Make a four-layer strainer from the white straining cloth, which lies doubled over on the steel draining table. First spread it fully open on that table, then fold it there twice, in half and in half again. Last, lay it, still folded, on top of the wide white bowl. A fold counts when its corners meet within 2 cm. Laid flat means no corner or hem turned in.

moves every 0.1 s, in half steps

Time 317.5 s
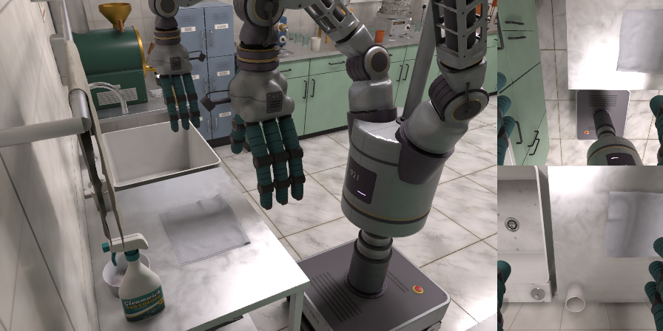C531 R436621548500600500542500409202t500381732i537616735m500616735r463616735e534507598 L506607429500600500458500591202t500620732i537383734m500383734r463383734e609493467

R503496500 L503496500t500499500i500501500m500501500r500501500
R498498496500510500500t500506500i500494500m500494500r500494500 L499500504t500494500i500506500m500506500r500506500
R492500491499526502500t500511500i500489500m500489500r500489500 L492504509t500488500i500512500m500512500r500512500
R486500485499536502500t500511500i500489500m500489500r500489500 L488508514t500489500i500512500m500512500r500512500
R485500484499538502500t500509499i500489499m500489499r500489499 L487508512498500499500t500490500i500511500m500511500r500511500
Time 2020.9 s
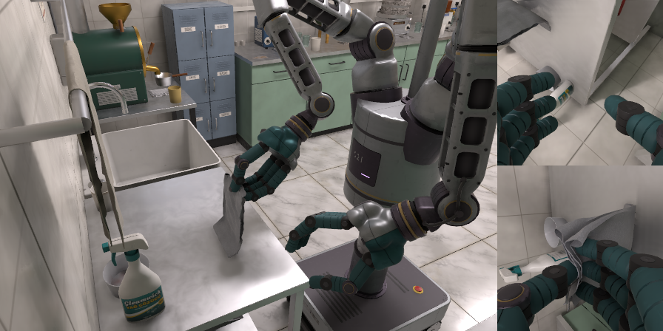C531 R493656478429563468557578527001t500485733i537506734m500514736r463504734e515518569 L538664409423563515539564433070t500551732i537452735m500452735r463452734e609501426

R462466483
R462466480
R462468480499498502500
R460468479
R462468480497500503500
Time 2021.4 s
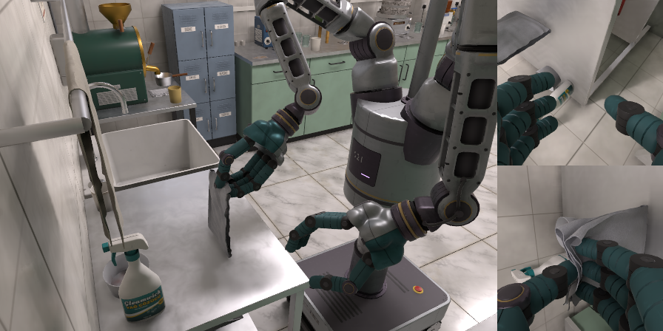C531 R482648472429563467556578527001t500485733i537506734m500514736r463504734e517512572 L538664409423563514539564433070t500551732i537452735m500452735r463452734e609501426

R463470479
R462470477
R462472477
R463474481499500502500
R465476480
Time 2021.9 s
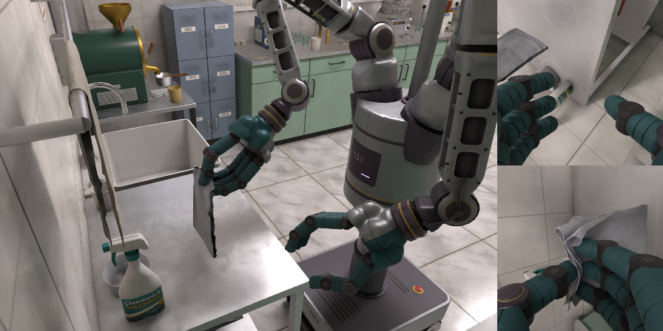C531 R472642466429562467556578527001t500485733i537506734m500514736r463504734e518510573 L538664409423563514539563433070t500551732i537452735m500452735r463452734e609501426

R465478480497500503500
R466480478
R469482478
R469480478499498502500
R469480478
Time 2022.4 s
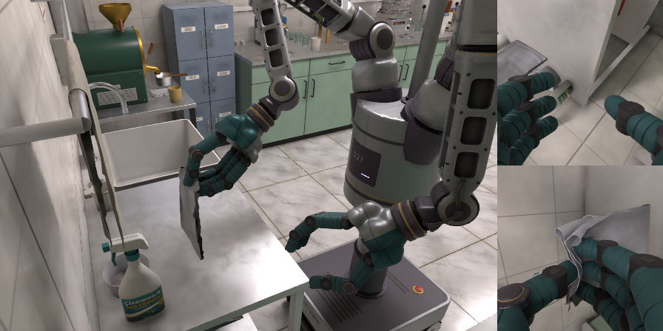C531 R463638459428561467555579526001t500485733i537506734m500514736r463504734e519510572 L538664409423563514539563433070t500551732i537452735m500452735r463452734e609501426

R469482478
R469484478499500502500
R467484477
R467484477
R466486478
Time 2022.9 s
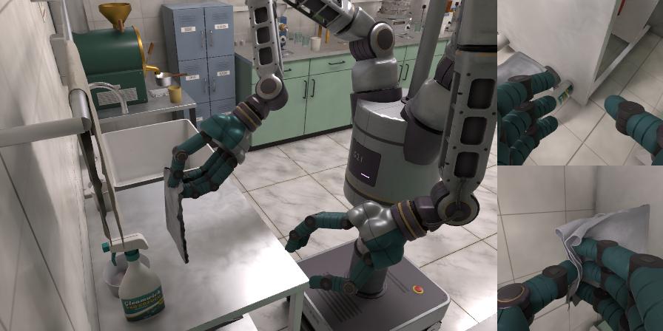C531 R454634452428561467555579526001t500485733i537506734m500514736r463504734e519511569 L538664409423563514539563433070t500551732i537452735m500452735r463452734e609501426

R465488480497500503500
R462488480
R460488479497498503500
R457490479497498503500
R456492478
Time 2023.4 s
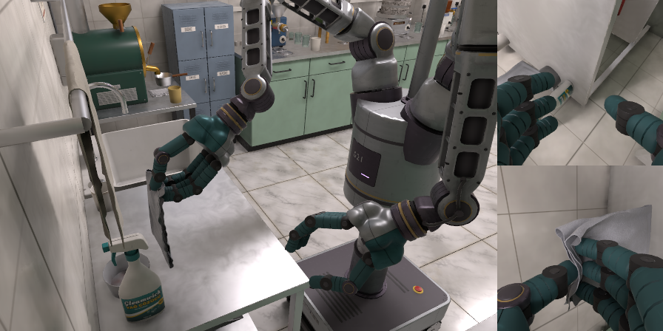C531 R443632446427560466554580526001t500485733i537506734m500514736r463504734e518515565 L538664409423563514539563433070t500551732i537452735m500452735r463452734e609501426

R454490476497500503500
R454488473496500505500
R456490475
R454490476498498506500
R454490476
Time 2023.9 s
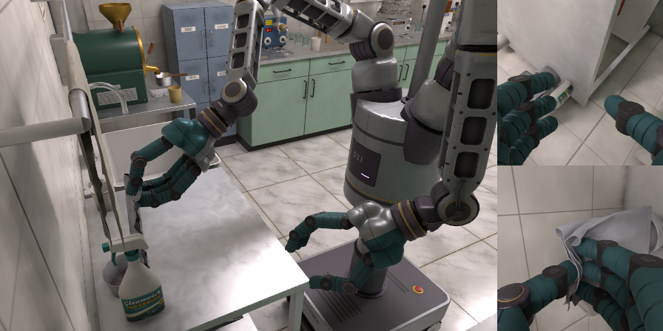C531 R430631438426558466552582525001t500485733i537506734m500514736r463504734e516520560 L538664409423563514539563433070t500551732i537452735m500452735r463452734e609501426

R457492479498498506500
R459492480496500505500
R462494483496500505500
R466494484
R471494488
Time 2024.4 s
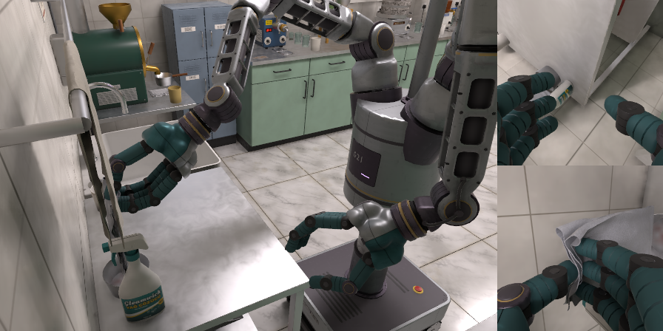C531 R419630432424555465550583524001t500485733i537506734m500514736r463504734e515526556 L538664409423563514539563433070t500551732i537452735m500452735r463452734e609501426

R475496489497498503500
R477496490496498505500
R479498490
R481498491499500504500
R482496493499500504500
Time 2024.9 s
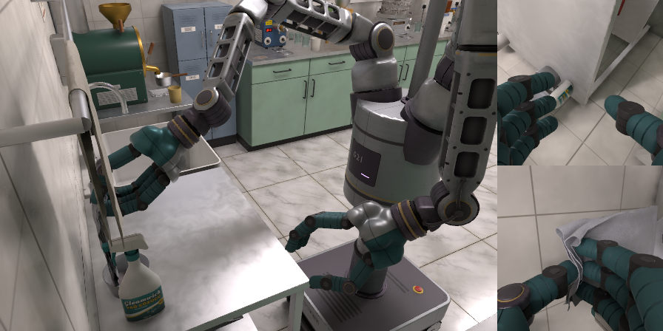C531 R412630429423554465548584523001t500485733i537506734m500514736r463504734e514531553 L538664409423563514539563433070t500551732i537452735m500452735r463452734e609501426

R482498493
R484500494497500503500
R485500495
R490500496
R491500498
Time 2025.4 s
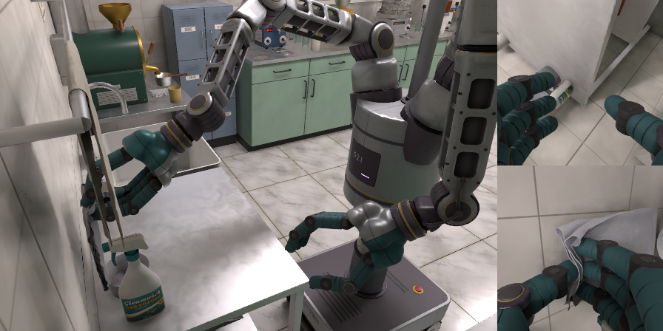C531 R407631426422552464547585523001t500485733i537506734m500514736r463504734e514535550 L538664409423563514539563433070t500551732i537452735m500452735r463452734e609501426

R496500502499500502500
hold
R502496504
hold
hold
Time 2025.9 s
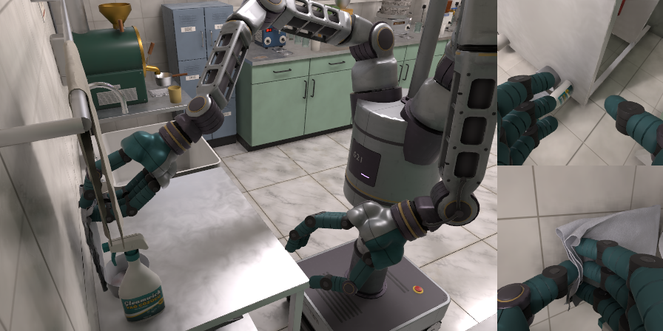C531 R407632426422551464546586522001t500485733i537506734m500514736r463504734e514536550 L538664409423563514539563433070t500551732i537452735m500452735r463452734e609501426

hold
hold
hold
hold
hold
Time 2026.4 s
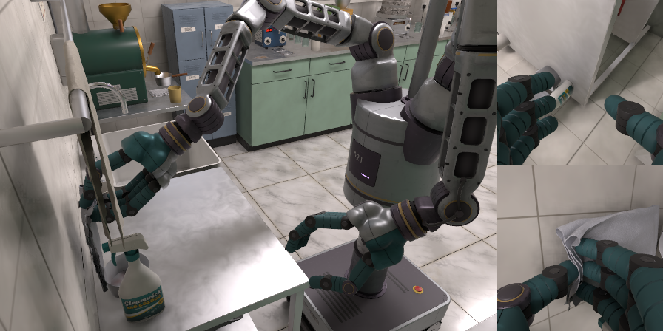C531 R407632426422551464546586522001t500485733i537506734m500514736r463504734e514536550 L538664409423563514539564433070t500551732i537452735m500452735r463452734e609501426

hold
hold
hold
hold
hold
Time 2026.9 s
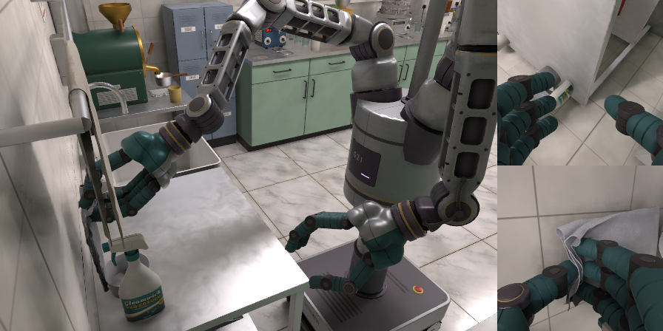C531 R407632426422551464546586522001t500485733i537506734m500514736r463504734e514536550 L538664409423563514539564433070t500551732i537452735m500452735r463452734e609501426

hold
hold
hold
hold
hold
R500496503
